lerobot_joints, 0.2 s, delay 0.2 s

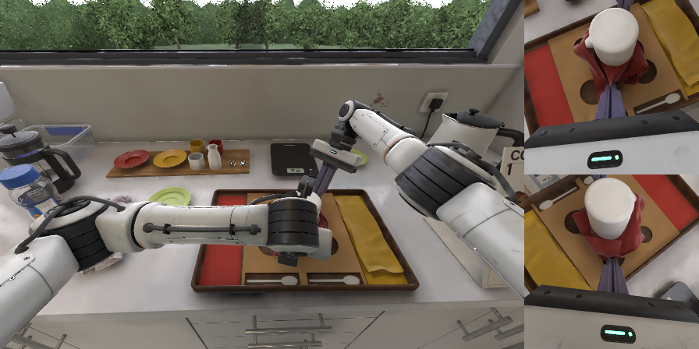R joints 82 7 -61 11 83 -105 -128, 574 -182 29, -32 35 -88, 74 68 0, 2. L joints 72 4 -85 107 46 -94 80, 424 -86 31, 44 -14 -89, -30 -96 0, 2. Torso joints 341. Base. Head -3 39. Camera 154 -3 471, 78 -4 -63, -5 -100 0
{"right_j1.pos": 81.9, "right_j2.pos": 7.5, "right_j3.pos": -60.7, "right_j4.pos": 10.5, "right_j5.pos": 82.5, "right_j6.pos": -105.2, "right_j7.pos": -128.3, "right_grip.pos": 1, "left_j1.pos": 71.8, "left_j2.pos": 4.4, "left_j3.pos": -84.5, "left_j4.pos": 106.7, "left_j5.pos": 46.5, "left_j6.pos": -94.4, "left_j7.pos": 79.8, "left_grip.pos": 2, "t1.pos": 340.6, "forward.pos": 0.0, "left.pos": 0.0, "turn_left.pos": 0.0, "pan.pos": -3.0, "tilt.pos": 39.0}

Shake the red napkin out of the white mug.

{"right_j1.pos": 82.5, "right_j2.pos": 6.8, "right_j3.pos": -64.5, "right_j4.pos": 7.7, "right_j5.pos": 83.9, "right_j6.pos": -102.9, "right_j7.pos": -130.1, "right_grip.pos": 0, "left_j1.pos": 71.1, "left_j2.pos": 4.6, "left_j3.pos": -85.1, "left_j4.pos": 106.9, "left_j5.pos": 47.4, "left_j6.pos": -94.7, "left_j7.pos": 79.9, "left_grip.pos": 0, "t1.pos": 342.0, "forward.pos": 0.0, "left.pos": 0.0, "turn_left.pos": 0.0, "pan.pos": -3.1, "tilt.pos": 39.0}
